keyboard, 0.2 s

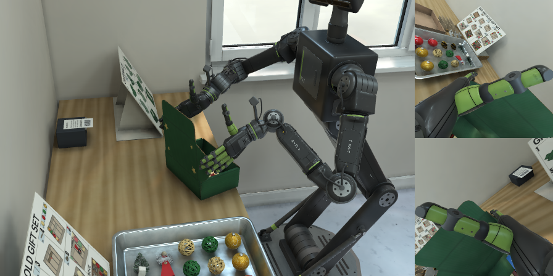R -56 776 1423, -9 32 -94, -94 27 19, 96, tips 122 2 32, 26 141 99, 6 144 111, -18 145 98, -36 123 85. L 20 779 1293, -86 33 40, 32 -27 91, 96, tips 122 -1 32, 26 -141 99, 6 -144 111, -18 -145 98, -38 -123 85. Base. Camera 1791, 1 51 86, 100 -2 0

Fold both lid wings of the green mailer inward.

R> ring 0 1 -1 L> w3 x1
